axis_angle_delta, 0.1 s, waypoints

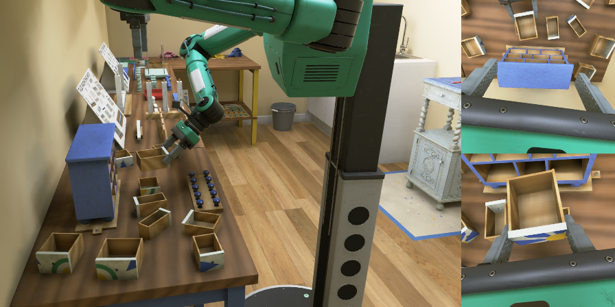R 463 -83 129, 72 25 -64, 33 -94 0, 68. L 500 -29 463, 0 0 -100, 0 100 0, 110. Base. Camera 343 1092 625, -7 -92 -39, -100 7 1

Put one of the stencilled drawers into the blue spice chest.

right position: 1.4 4.9 0.0; rotation: 0.03 0.01 -1.00 3.2; gripper: 5.8
left position: 0.0 0.0 0.0; rotation: -0.85 -0.53 0.03 0.1
base: 0.0 0.0 0.0
